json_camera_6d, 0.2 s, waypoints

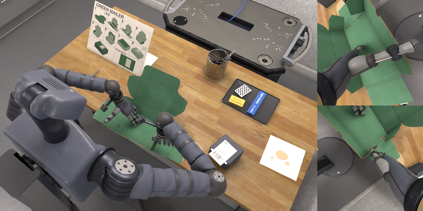R -7 224 1300, -21 95 24, 21 -20 96, 28, tips 55 104 74, 27 141 100, 4 153 102, -18 145 98, -40 123 85. L -207 51 1503, -37 35 86, -84 -52 -15, 96, tips 122 -2 32, 27 -144 97, 4 -160 94, -18 -145 98, -39 -123 85. Base. Camera 2063, 0 -55 -83
{"right": {"position": [-0.007, 0.224, 1.300], "rotation": [-0.954, -0.251, 0.161, 0.213, -0.196, 0.957], "gripper": 0.028, "thumb": [0.055, 0.104, 0.074], "index": [0.027, 0.141, 0.100], "middle": [0.004, 0.153, 0.102], "ring": [-0.018, 0.145, 0.098], "little": [-0.040, 0.123, 0.085]}, "left": {"position": [-0.207, 0.051, 1.503], "rotation": [-0.396, 0.775, -0.492, -0.840, -0.523, -0.148], "gripper": 0.096, "thumb": [0.122, -0.002, 0.032], "index": [0.027, -0.144, 0.097], "middle": [0.004, -0.160, 0.094], "ring": [-0.018, -0.145, 0.098], "little": [-0.039, -0.123, 0.085]}, "base": [0.000, 0.000, 0.000]}

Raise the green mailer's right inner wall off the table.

{"right": {"position": [0.023, 0.242, 1.293], "rotation": [-0.967, -0.214, 0.142, 0.201, -0.288, 0.936], "gripper": 0.028, "thumb": [0.055, 0.104, 0.074], "index": [0.027, 0.144, 0.096], "middle": [0.004, 0.153, 0.101], "ring": [-0.018, 0.145, 0.098], "little": [-0.040, 0.123, 0.085]}, "left": {"position": [-0.213, 0.056, 1.510], "rotation": [-0.405, 0.762, -0.505, -0.807, -0.558, -0.194], "gripper": 0.096, "thumb": [0.122, 0.000, 0.031], "index": [0.027, -0.144, 0.097], "middle": [0.009, -0.151, 0.106], "ring": [-0.018, -0.145, 0.098], "little": [-0.039, -0.123, 0.085]}, "base": [0.000, 0.000, 0.000]}
